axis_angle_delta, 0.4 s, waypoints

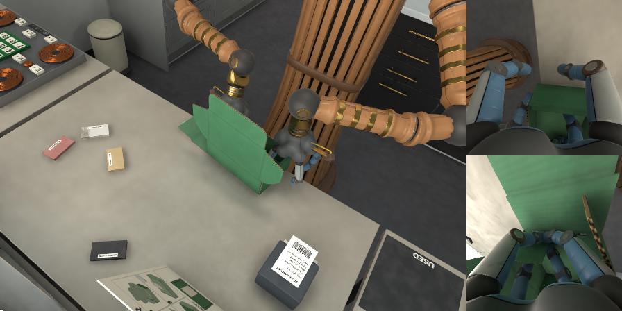R 596 -93 20, 41 10 -91, -40 91 -8, 2, tips 0 -12 177, 9 -2 177, -3 9 178, -12 0 178. L 552 150 39, -8 8 -99, 76 65 0, 78, tips 0 50 179, 50 0 179, 0 -48 179, -48 -1 179. Base. Camera 1225 288 871, -56 -29 -78, -57 82 10

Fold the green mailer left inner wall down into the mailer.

right position: 0.0 -0.2 -1.0; rotation: -0.58 0.78 -0.25 0.7; gripper: 0.0; thumb: 0.0 1.8 -1.2; index: -2.8 0.3 -2.0; middle: 0.3 -3.0 -2.2; ring: 3.1 0.0 -2.2
left position: 0.2 -0.1 -0.3; rotation: 0.19 0.13 -0.97 2.8; thumb: 0.0 0.0 0.0; index: 0.0 0.0 0.0; middle: -0.3 0.0 0.0; ring: 0.7 0.7 -0.1
base: 0.0 0.0 0.0
